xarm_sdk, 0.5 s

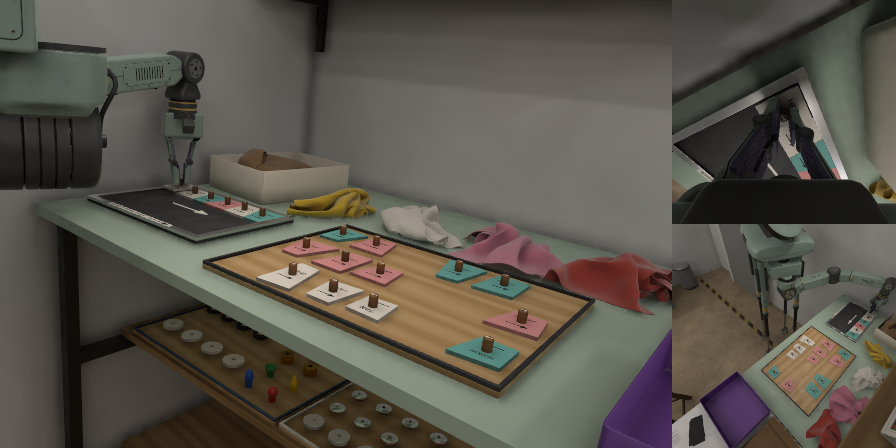R 487 607 45, 0 0 -100, 100 0 0, 11. Base. Camera 248 -710 319, 43 86 -26, 90 -42 9
arm.set_servo_cartesian([487.3, 606.7, 44.6, -179.9, -0.3, 89.7])
arm.set_gripper_position(74)
base.move(0.0, 0.0, 0.0)

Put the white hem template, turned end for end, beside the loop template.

arm.set_servo_cartesian([487.1, 606.4, 39.5, -179.9, -0.2, 89.7])
arm.set_gripper_position(49)
base.move(-0.2, -0.2, 0.0)
